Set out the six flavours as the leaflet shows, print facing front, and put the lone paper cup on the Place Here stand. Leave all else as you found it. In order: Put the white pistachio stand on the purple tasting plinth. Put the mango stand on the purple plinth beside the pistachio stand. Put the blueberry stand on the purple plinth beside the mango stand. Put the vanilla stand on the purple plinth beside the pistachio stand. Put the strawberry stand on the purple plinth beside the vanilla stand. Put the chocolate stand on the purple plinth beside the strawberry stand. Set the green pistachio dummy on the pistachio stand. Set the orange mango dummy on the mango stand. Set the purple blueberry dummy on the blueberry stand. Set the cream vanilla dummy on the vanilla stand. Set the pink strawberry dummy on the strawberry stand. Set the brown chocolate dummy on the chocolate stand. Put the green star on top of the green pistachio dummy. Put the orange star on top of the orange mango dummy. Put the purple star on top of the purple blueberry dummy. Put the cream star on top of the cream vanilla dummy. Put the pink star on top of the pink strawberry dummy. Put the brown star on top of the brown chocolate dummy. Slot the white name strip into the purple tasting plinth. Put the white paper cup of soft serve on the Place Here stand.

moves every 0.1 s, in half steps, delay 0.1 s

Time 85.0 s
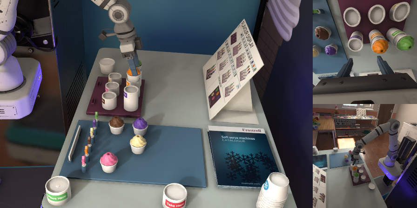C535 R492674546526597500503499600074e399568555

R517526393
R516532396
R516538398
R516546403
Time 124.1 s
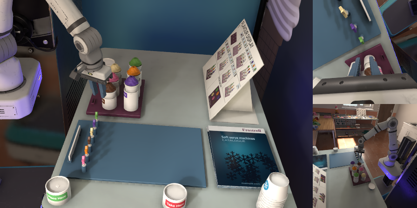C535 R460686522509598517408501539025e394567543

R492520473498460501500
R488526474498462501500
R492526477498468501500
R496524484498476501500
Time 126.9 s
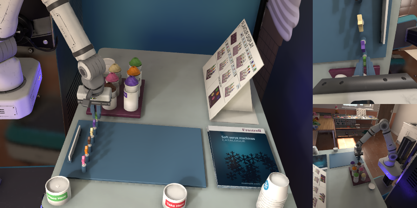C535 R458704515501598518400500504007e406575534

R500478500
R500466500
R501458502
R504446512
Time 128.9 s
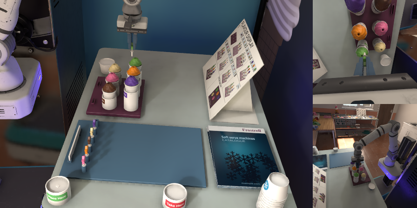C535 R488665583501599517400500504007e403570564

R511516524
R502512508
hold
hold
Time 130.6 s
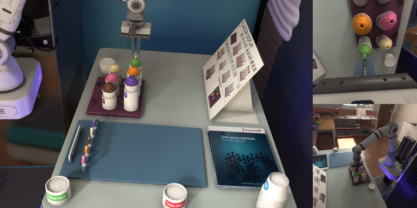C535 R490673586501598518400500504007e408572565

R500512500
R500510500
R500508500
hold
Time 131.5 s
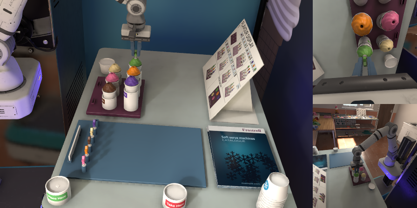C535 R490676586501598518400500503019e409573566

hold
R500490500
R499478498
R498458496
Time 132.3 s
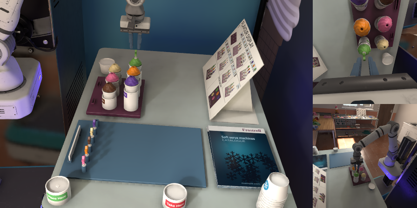C535 R488665579501598518400500503019e403569563

R470498394498500501505
R469508387
R469514387
R469516387
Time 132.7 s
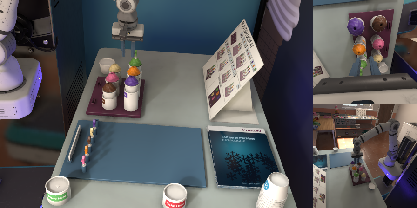C535 R482666557500598518400500503024e398567556

R468518386
R467522388
R467524388
R470526389
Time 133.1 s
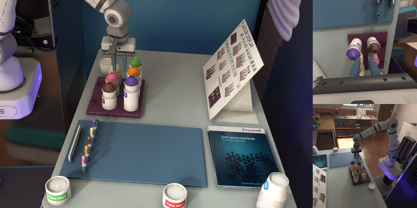C535 R475670535500598518400500503024e397568549

R470526389
R470530389
R470530389
R470532389500502500500
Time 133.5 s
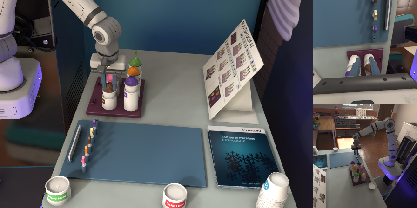C535 R468676510500598518400500503024e398570540

R469532392
R469534392
R470536394
R472538393
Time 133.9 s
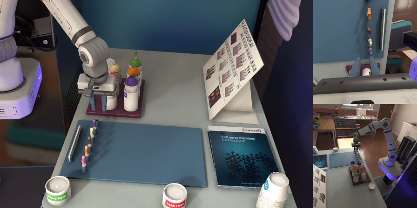C535 R461683488500598518400500504024e401574528

R472540397
R475540411
R480538429
R487530455
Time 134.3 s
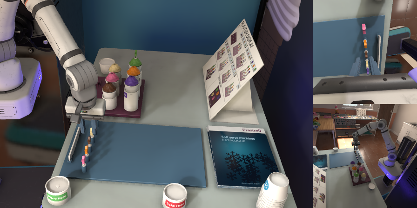C535 R457690472500598518400500504024e403580517

R493522474
R497510490
hold
R500500500
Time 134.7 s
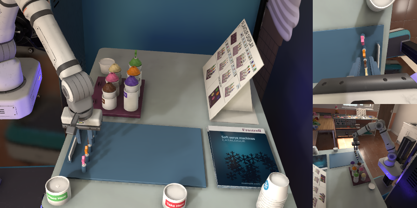C535 R456693469500598518400500504024e404582514

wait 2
R502510499
R503522501
R503538501
R502544499
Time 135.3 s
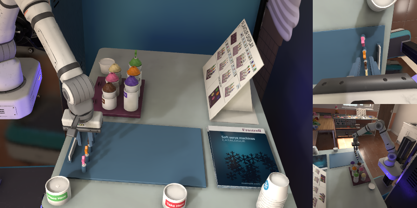C535 R456697469500598518400500504024e405584513

R502538499
R500528500
hold
R500504500
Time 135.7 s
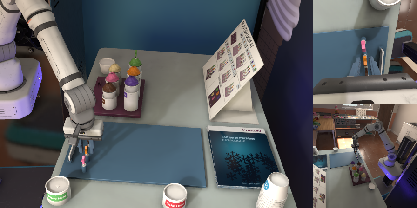C535 R457704469500598518400500504024e407586510

hold
R500500500500500500476
hold
hold
hold
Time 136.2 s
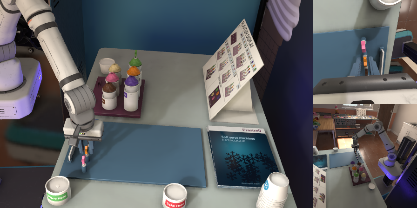C535 R457704469500598518400500504012e407586510

hold
hold
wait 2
R500490500
R500480500
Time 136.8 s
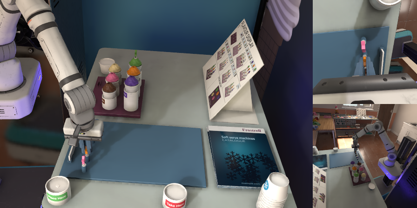C535 R457702469500598518400500504007e407586511

R500466500
R501458502
R504446512
R509438529
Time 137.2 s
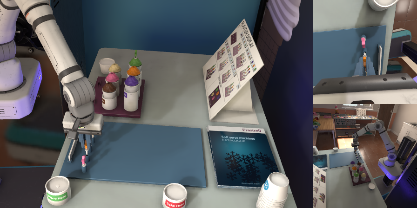C535 R457695469500598518400500504007e405583514

R518432554
R525434575
R530440593
R531446599
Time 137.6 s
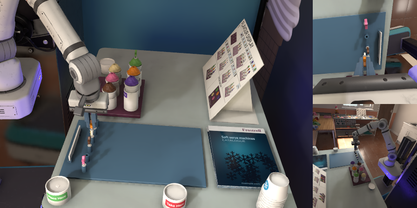C535 R462681486500599517400500504007e401575525

R533452603
R534458605
R534464605
R535466606
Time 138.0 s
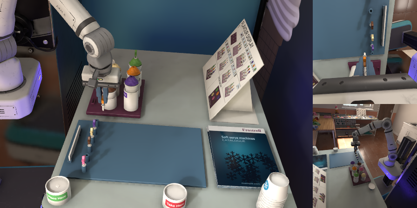C535 R468673504500599517400500504007e399571537

R535468606
R536472608
R534476609
R536476608
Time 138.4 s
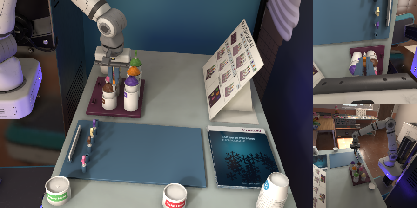C535 R476668526500599517400500504007e398568546

R536478608
R537482610
R537486610
R535490606
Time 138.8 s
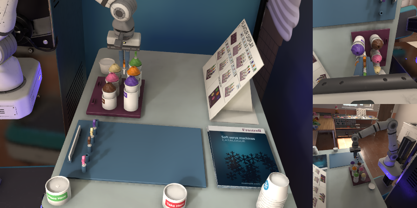C535 R484663551500599517400500504007e399568553

R530498593
R525506575
R515512549
R507516526
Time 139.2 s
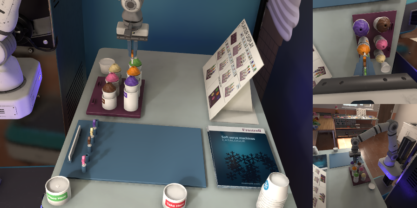C535 R488664564500599517400500504007e403569558

R502510508
hold
hold
hold
R502502499
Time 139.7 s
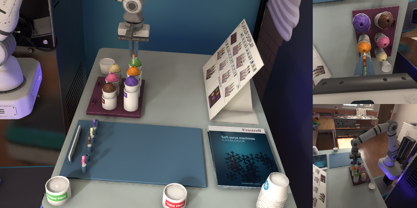C535 R488666565501598518400500504007e403570558

R501508497
R501512497
R501512497
R502510499500498500500
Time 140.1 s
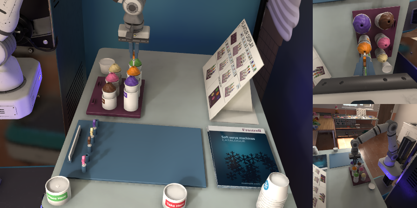C535 R489668565501598518400500504007e404570558

R500512500
R500512500
R500512500
R500512500
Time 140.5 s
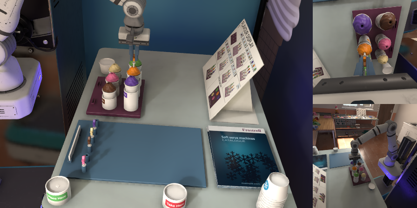C535 R489670564500598518400500503007e406571558

R500512500
R500510500
R500510500
R499512498
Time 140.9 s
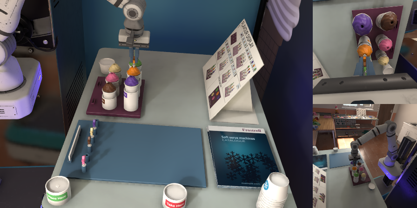C535 R489672565500598518400500503007e407571558

R500512500
R500508500
hold
hold
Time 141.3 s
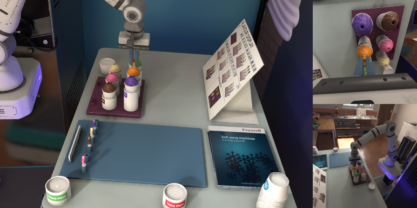C535 R489674564500598518400500503007e407572558

R500502500500500500512
hold
hold
hold
hold
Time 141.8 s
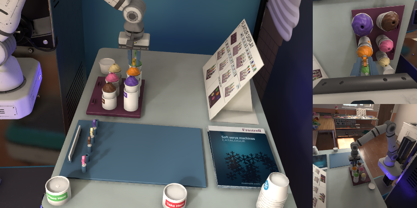C535 R489674564500598518400500503019e407572558

hold
R500498500
R500488500
R499476498
R498458496
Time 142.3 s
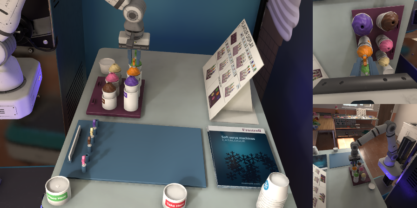C535 R489672564500598518400500503019e406571558

R495444491
R485450472
R471468447500500500505
R459492420
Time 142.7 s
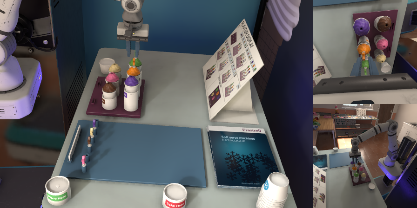C535 R486663559501598518400500503019e401568556

R452508403
R449524398
R449532398
R449540401
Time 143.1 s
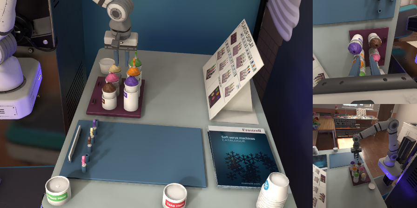C535 R476667539501598518400500503024e396567550

R449544402
R450550404498502501500
R453554405
R455560408
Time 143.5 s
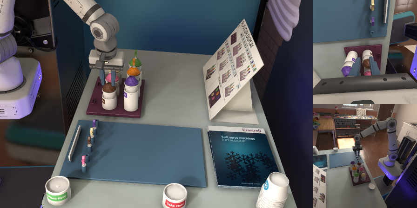C535 R466677520501598518400500504024e396568543

R457564416
R465562430
R472558449
R484546470
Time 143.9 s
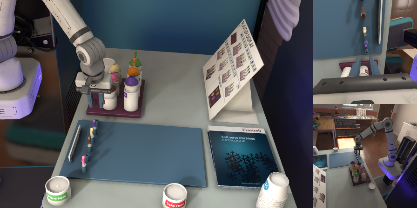C535 R458689505501598518400500504024e399571534

R492532486
R497516495
R499504498
hold
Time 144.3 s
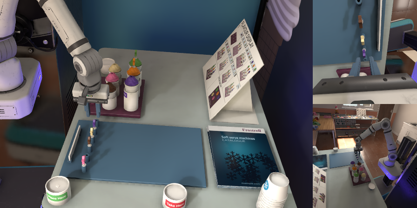C535 R457693503500598518400500504024e401573532

hold
hold
R502510499
R502522499
R502538499
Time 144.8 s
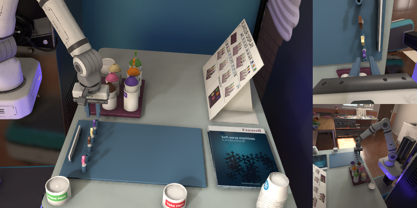C535 R458695503501598517400500504024e402574531

R502544499
R502538499
R500526500
R500514500
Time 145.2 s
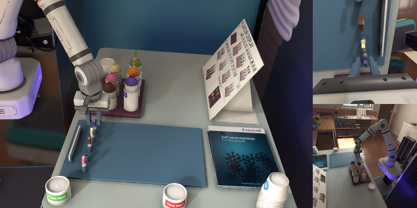C535 R458703503500598518400500504024e406577528

hold
R500500500
R500498500500500500476
hold
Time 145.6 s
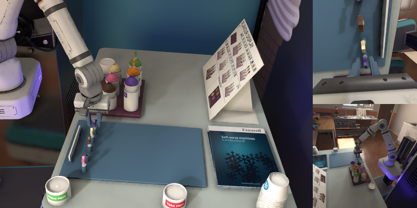C535 R458704503500598518400500504024e406577528

R500500500
hold
hold
hold
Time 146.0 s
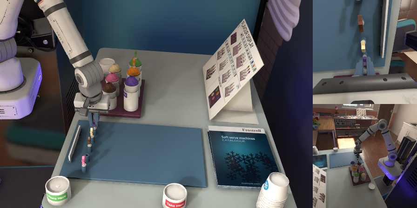C535 R458704503500598518400500504007e407577528

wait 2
R500490500
R500480500
R500466500
R502458504
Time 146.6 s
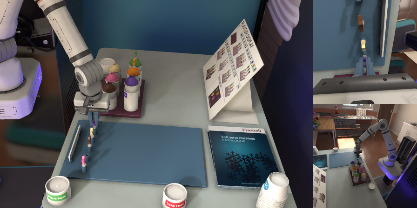C535 R458701503500598518400500504007e405575530

R509446513
R519438526
R533430544
R543426559
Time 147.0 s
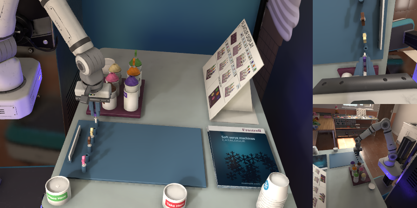C535 R461690507500598517400500504007e400571536

R550426571
R554428575
R556434579
R557438581
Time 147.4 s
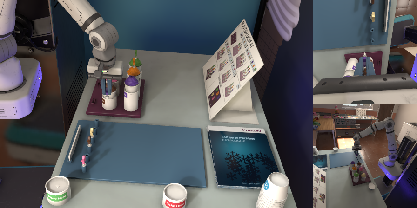C535 R471675521500599517400500504007e398569544

R558444582
R557450581
R551466570
R542480557
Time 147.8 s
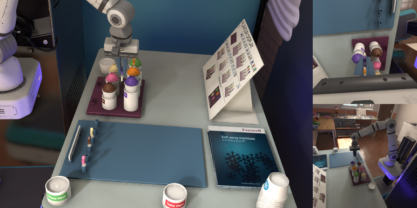C535 R484663539500599517400500504007e401569550

R527498538
R513510520
hold
R500504500
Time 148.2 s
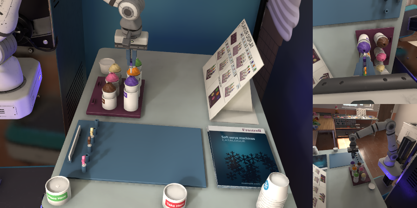C535 R487664544500598517400500504007e403570551

hold
hold
R502504499
R501508497
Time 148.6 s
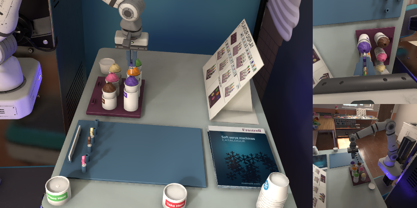C535 R487664544501598517400500504007e404570551

R501510497
R501512497
R502512499
R500512500
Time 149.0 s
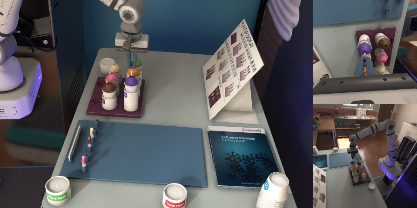C535 R488667543500598518400500504007e405571550

R500512500
R500512500
R500512500
R500512500
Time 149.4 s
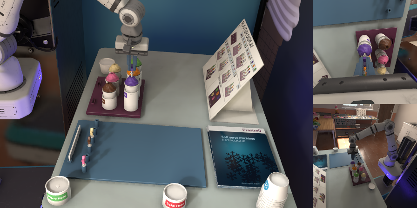C535 R488669543500598518400500504007e406571550

R499510498
R499510498
R500512500
R500512500
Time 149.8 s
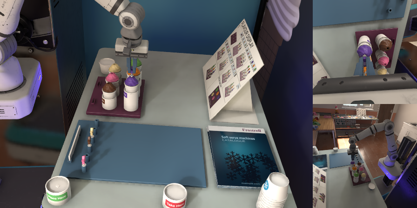C535 R488672543501598518400500504007e407572550

R500510500
hold
hold
R500500500
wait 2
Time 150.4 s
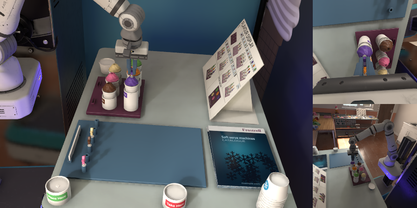C535 R488672543501598517400500504007e407572550

hold
R500500500500500500512
hold
hold
hold
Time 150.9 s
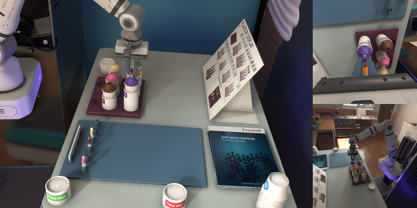C535 R488673543500598517400500504019e407572550

R500496500
R498490501
R498476501
R498456501
